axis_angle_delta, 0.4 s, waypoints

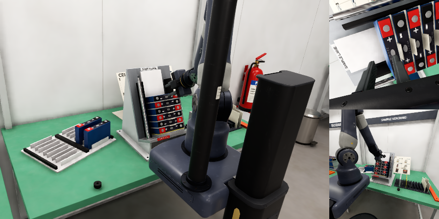R 413 -107 299, 81 -2 -59, -58 2 -81, 33. Base. Camera -484 636 704, 71 -58 -40, -60 -80 8

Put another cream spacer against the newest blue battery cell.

position: -1.0 -5.2 1.1; rotation: 0.72 0.05 -0.69 14.6; gripper: 3.6
